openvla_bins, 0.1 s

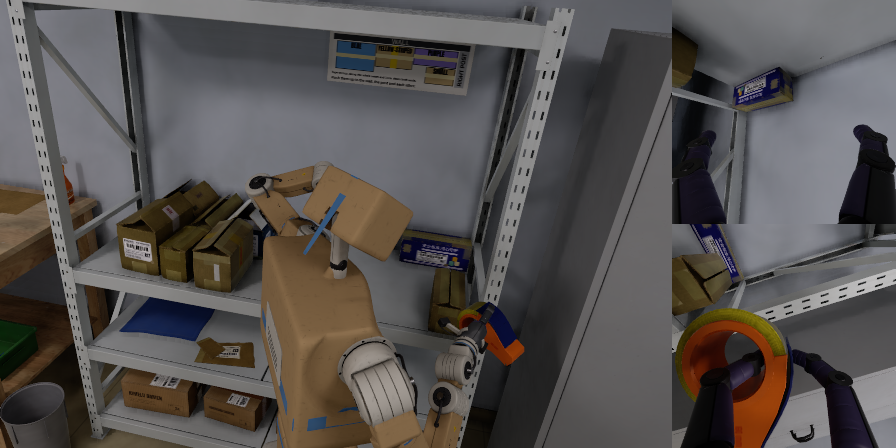R 394 234 1271, 54 -39 74, 30 -73 -61, 20, tips 0 -23 146, 0 13 146. L 118 -34 1732, 51 31 80, -73 -33 59, 126, tips 0 86 139, 0 -86 140. Base. Camera 976, 7 -90 -43

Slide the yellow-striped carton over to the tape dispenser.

127 128 128 128 128 128 11 128 128 128 128 128 128 127 128 128 128 128 128 255 128 128 128 128 128 128 113 128 140
